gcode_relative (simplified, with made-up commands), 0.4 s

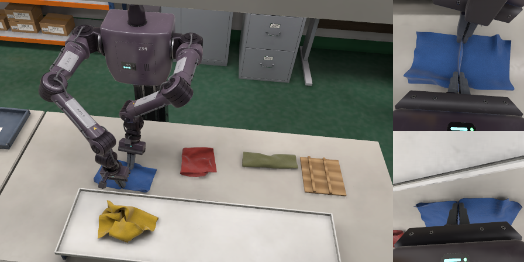R 496 -23 817, -12 15 -98, -13 -98 -14, 4. L 395 -8 818, 47 -6 -88, -13 -99 0, 3. Base. Camera 1403 340 2130, -69 -4 -72, -9 100 3

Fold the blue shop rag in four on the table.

T1 G91 G1 X0.1 Y1.5 Z17.0 A-1.2 B0.5 C0.1 S2.4
T2 G91 G1 X0.0 Y1.1 Z17.8 A1.3 B-0.4 C0.0 S0.0
